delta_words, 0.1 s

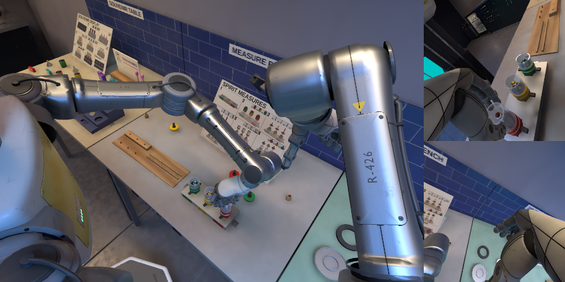R 202 392 354, 0 100 0, 87 0 49, 104, tips 9 -10 133, 25 112 135, 7 113 135, -11 113 131. L 56 781 460, 0 100 -2, 99 0 12, 33, tips 14 -25 134, 26 -74 135, 7 -74 135, -12 -47 60. Base. Camera 892, 0 72 70, 100 -1 0

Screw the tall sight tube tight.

R right 0t500500500 L left 1 tipaway 1 cw 25 close 15t501478495i499511497m500511496r500501500 B500500500
